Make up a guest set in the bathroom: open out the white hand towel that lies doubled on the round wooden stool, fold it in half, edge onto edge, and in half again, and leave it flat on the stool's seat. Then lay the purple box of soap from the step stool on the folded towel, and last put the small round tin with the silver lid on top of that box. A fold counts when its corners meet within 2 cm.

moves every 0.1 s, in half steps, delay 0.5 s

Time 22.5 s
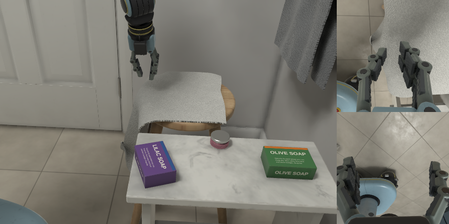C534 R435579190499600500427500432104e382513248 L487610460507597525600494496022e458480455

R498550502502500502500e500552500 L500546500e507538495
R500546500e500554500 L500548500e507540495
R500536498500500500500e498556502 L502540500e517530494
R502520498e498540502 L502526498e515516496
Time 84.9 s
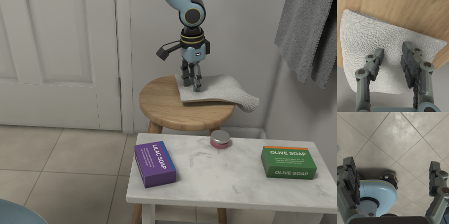C534 R435587190499600501427500432104e382522248 L524620459510599506462498592030e464505444

L549504489
L531504493
L512504497
L502506502
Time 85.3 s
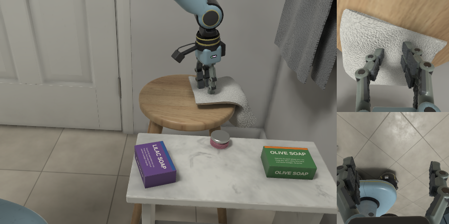C534 R435587190499600501427500432104e382522248 L534620457510599506462498593030e469511437

L498508502
L482508500
L460508500
L444508500
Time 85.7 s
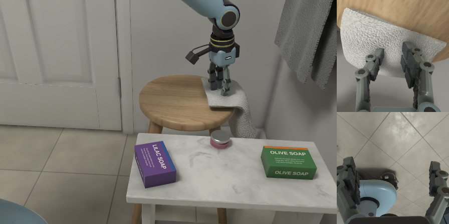C534 R435587190499600501427500432104e382522248 L542619454510599506462498593030e477516425

L440510498
L440512498
L442510498
L440510498498500502500
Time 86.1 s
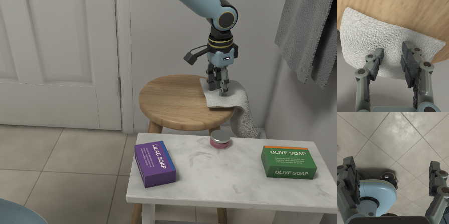C534 R435587190499600501427500432104e382522248 L540620454511599507462498593030e476516427

L440512498
L440512500
L438512499
L438512499
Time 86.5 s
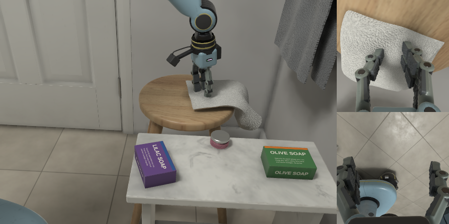C534 R435587190499600501427500432104e382522248 L529621454512599507462498593030e467509440

L438512497
L438514499
L438514499
L438512499
